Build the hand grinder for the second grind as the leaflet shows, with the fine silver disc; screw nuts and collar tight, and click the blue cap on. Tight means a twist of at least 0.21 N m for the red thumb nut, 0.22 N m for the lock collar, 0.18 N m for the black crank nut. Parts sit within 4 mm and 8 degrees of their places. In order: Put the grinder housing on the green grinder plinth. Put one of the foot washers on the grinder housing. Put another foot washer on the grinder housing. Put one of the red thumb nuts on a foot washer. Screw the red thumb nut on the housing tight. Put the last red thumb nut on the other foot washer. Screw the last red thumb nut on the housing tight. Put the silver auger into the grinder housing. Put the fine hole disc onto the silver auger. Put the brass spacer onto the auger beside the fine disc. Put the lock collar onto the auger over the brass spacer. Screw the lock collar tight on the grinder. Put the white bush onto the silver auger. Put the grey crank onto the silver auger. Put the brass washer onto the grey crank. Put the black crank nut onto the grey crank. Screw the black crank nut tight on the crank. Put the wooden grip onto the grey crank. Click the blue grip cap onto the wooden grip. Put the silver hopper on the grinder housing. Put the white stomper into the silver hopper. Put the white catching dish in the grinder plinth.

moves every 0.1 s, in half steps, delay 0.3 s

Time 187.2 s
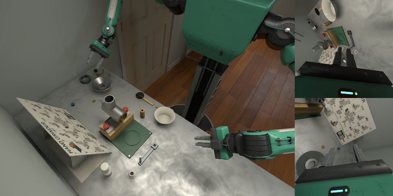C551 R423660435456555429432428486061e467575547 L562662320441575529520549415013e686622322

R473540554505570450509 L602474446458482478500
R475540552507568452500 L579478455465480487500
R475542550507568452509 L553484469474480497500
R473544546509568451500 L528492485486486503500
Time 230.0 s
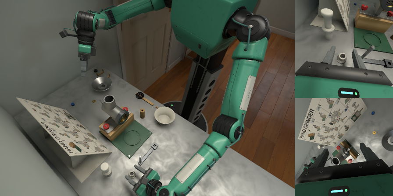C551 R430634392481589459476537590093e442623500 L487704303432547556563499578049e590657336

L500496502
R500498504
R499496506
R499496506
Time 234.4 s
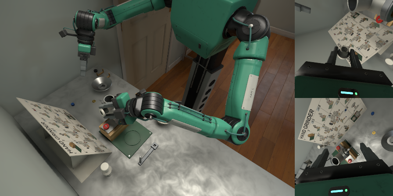C551 R430634392481589459476537590093e442623501 L456636346412545515528575440035e589652332

L444524597409520509500
L447544591407518505500
L449558587407518501500e430490533
L454574582408516497500e434490534
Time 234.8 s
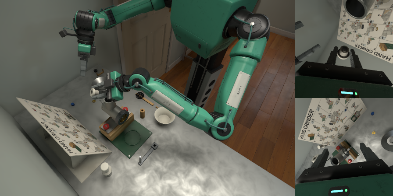C551 R430634393481589459476537590093e442623501 L443638368409541498510519402035e573650337

L461590575408516493500
L472604562409514489500
R504498500 L481608546409512485500
L493600529413512483500e459490532
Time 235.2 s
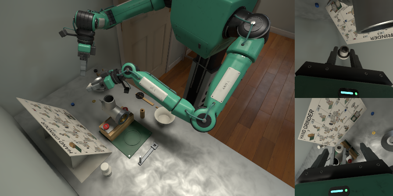C551 R430634393481589459476537590093e442623501 L432654385409537483497452412035e559649345

L505584515421510482500e466486521
L517550496445506487500
L524518484471502491500
L519502488488502495500
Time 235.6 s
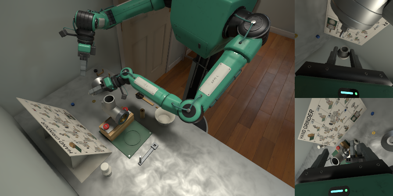C551 R430634393481589458476537590093e442623501 L430676393411531468483410460035e551648352

hold
hold
hold
L511498493
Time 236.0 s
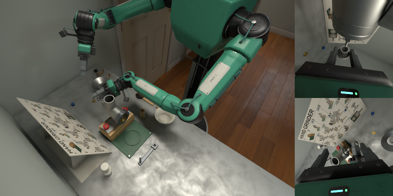C551 R430634393481589459476537590093e442623501 L433678390411530465478406473035e551647350

L520498484
L524500480
L524500482
L524498484
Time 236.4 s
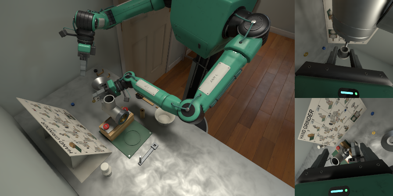C551 R430634393481589458476537590093e442623501 L434678389411531465478406473035e553647348

L522496484
L522498484
L519498486e512494485
L513498491
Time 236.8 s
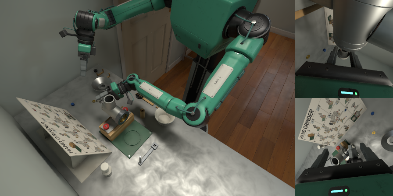C551 R430634393481589458476537590093e442623501 L439678385411531465478406473035e558648345

hold
hold
hold
L511498495
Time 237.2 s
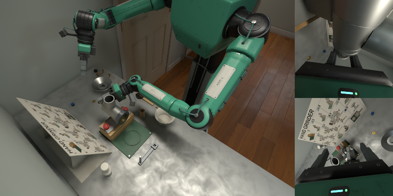C551 R430634393481589458476537590093e442623501 L441678384411530465478406473035e559647343

L515498491500500500515
L513500491500500500511
hold
hold
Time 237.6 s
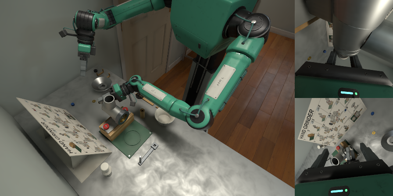C551 R430634393481589458476537590093e442623501 L442678383411531465478406473043e561647342

L502496502498498500500
L498498502496488498500
L496498502494478495500
L494498503493470491500
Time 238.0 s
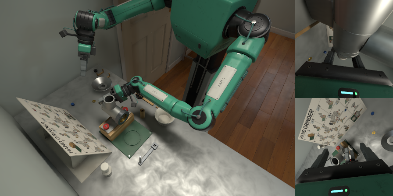C551 R430634393481589458476537590093e442623501 L443678382412531465478406473046e561647341

L492500503493464489500
L492500503491462489500e445504565
L494498503491464489500e445500565
L496498504493468491500
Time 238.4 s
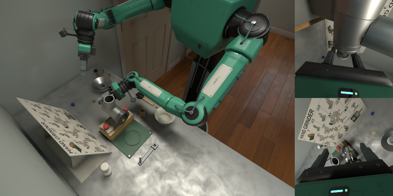C551 R430634393481589459476537590093e442623501 L441679383423533446478406473046e553650351

L498498502495476493500
L500498502496486498500
hold
L504498498
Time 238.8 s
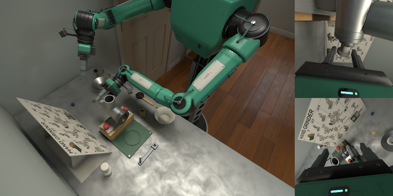C551 R430634393481589458476537590093e442623501 L439679383440534428478406474046e544650363

L504496498500500500460
L504498500500500500460
L502498500500500500460
L502498500500500500490
